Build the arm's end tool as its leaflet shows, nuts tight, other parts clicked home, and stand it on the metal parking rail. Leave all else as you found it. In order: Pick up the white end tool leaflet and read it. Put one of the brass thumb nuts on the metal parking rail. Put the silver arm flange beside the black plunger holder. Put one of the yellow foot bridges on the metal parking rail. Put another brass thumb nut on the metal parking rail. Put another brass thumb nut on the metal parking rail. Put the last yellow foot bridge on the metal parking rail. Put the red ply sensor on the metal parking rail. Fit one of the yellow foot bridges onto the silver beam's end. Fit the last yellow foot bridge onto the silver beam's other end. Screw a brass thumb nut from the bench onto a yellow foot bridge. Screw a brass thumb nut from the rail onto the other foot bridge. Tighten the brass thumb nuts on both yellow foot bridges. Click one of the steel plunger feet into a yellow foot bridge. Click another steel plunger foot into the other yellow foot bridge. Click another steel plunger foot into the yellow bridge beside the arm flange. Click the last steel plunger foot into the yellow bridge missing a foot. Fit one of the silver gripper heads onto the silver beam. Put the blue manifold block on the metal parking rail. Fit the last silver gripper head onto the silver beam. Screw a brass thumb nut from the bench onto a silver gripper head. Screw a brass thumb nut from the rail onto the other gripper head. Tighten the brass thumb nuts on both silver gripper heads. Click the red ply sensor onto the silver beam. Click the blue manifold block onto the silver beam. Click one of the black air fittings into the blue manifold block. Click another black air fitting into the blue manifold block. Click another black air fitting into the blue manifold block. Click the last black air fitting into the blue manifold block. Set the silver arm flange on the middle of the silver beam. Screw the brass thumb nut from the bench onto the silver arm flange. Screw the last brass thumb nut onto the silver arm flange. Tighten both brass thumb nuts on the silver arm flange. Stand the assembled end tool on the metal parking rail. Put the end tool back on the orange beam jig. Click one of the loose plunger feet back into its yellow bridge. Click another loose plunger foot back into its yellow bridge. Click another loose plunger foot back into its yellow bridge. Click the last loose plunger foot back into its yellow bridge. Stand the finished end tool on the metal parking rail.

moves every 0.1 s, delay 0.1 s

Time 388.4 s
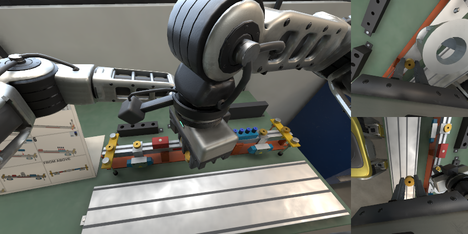C546 R509566288500600501463499593023e574524316 L509603324500600500553500415025e441535305 E493546

hold
L500500501500499500514
L500500501500499500508
L501500500500496499500
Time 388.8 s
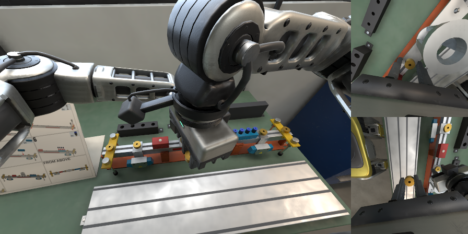C546 R509566288500600501463499593023e574524316 L509603324500600500553500415039e441534305 E493546

L501500500500477499500
L500500500500455500500
L500500500500445500500
L500500500500443500500
